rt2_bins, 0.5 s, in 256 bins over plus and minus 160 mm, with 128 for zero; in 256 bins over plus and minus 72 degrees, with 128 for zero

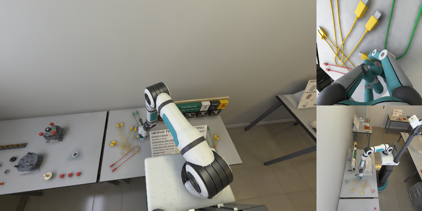R 477 275 825, -2 46 -89, -56 -74 -37, 20, tips 0 32 89, 12 -7 145, -1 -8 125, -10 9 144, 17 5 105. Base. Camera 17 178 1875, 59 -9 -80, -14 -99 0

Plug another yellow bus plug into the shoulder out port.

0 133 93 188 125 135 87 224 128 128 128 128 128 128 128 128 128 128 128 128 128 128 128 128 128 128
